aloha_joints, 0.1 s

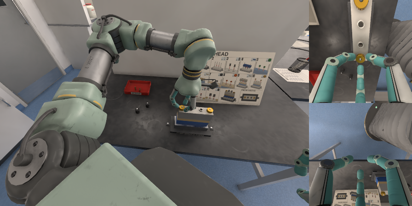R joints 94 46 -60 134 -121 145 126, 326 -204 1032, 0 0 -100, 0 100 0, 41, tips 0 -29 146, 24 14 146, -24 14 146. L joints 110 37 -98 116 -107 105 -75, 427 148 976, 0 0 -100, -49 -87 0, 30, tips 0 23 147, 20 -11 146, -20 -11 147. Torso joints 297. Base. Head 37 46. Camera 90 48 1333, 56 42 -72, 60 -80 0
[1.918, 0.644, -1.717, 2.021, -1.874, 1.831, -1.309, 0.21, 0.000, 0.023, 0.147, 0.020, -0.011, 0.146, -0.020, -0.011, 0.147, 1.644, 0.795, -1.040, 2.333, -2.117, 2.530, 2.203, 0.29, 0.000, -0.029, 0.146, 0.024, 0.014, 0.146, -0.024, 0.014, 0.146, 0.297, 0.000, 0.000, 0.000, 0.642, 0.800]

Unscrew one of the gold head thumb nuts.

[1.953, 0.639, -1.775, 2.025, -1.836, 1.769, -1.973, 0.21, 0.000, 0.023, 0.147, 0.020, -0.011, 0.146, -0.020, -0.012, 0.147, 1.644, 0.795, -1.040, 2.333, -2.117, 2.530, 2.203, 0.29, 0.000, -0.029, 0.146, 0.025, 0.014, 0.147, -0.025, 0.014, 0.147, 0.297, 0.000, 0.000, 0.000, 0.640, 0.800]
